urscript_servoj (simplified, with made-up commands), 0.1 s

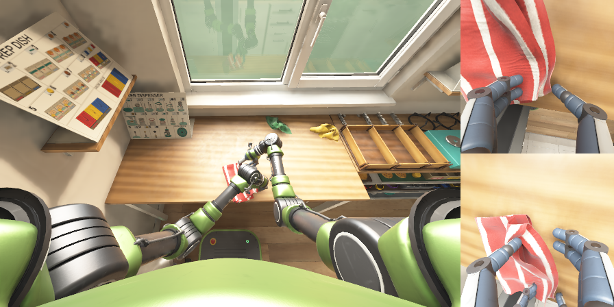R joints 0 15 76 -125 102 -97, 531 -97 811, -6 25 -97, 23 -94 -26, 49, tips 0 -34 146, 12 33 147, -12 33 147. L joints -45 6 91 -156 70 -43, 382 -137 801, 0 6 -100, 8 -100 -6, 46, tips 0 32 145, 12 -31 146, -12 -31 147. Torso joints 648. Base. Head 0 58. Camera 102 -1 1640, 53 0 -85, 0 -100 0
right: servoj([-0.0029, 0.2693, 1.3249, -2.1894, 1.7779, -1.6900])
right: rq_move(155)
right: set_thumb([0.000, -0.034, 0.146])
right: set_index([0.012, 0.033, 0.147])
right: set_middle([-0.012, 0.033, 0.147])
left: servoj([-0.7936, 0.1065, 1.5957, -2.7222, 1.2180, -0.7512])
left: rq_move(162)
left: set_thumb([0.000, 0.032, 0.145])
left: set_index([0.012, -0.031, 0.146])
left: set_middle([-0.012, -0.031, 0.147])
set_torso([0.648])
set_base([0.000, 0.000, 0.0000])
set_head([-0.0013, 1.0129])

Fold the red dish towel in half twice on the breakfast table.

right: rq_move(154)
left: servoj([-0.7862, 0.0994, 1.6050, -2.7276, 1.2370, -0.7611])
left: set_index([0.012, -0.030, 0.146])
left: set_middle([-0.012, -0.031, 0.146])
set_base([0.000, 0.000, 0.0001])
